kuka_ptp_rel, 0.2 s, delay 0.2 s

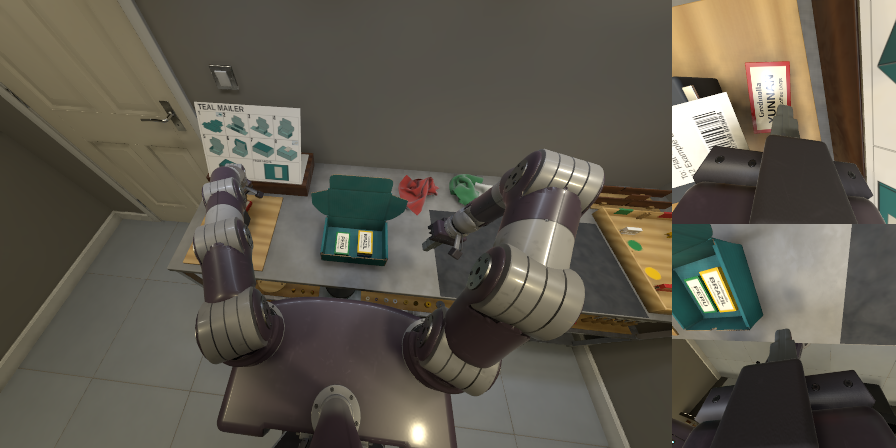R joints 23 24 41 92 30 34 -50, 394 -261 155, 0 31 -95, 0 -95 -31, 0. L joints 25 85 6 36 -14 37 51, 603 481 46, 19 25 -95, 91 -42 7, 0. Torso joints 790. Base. Head 6 58. Camera 12 8 862, 53 5 -85, 10 -99 0

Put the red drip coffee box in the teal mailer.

R: PTP_REL {A1 -0.02, A2 0.09, A3 -0.05, A4 -0.09, A5 -0.05, A6 0.05, A7 0.08}
L: PTP_REL {A1 -0.81, A2 -0.98, A3 0.90, A4 0.92, A5 -0.64, A6 -0.64, A7 1.40}
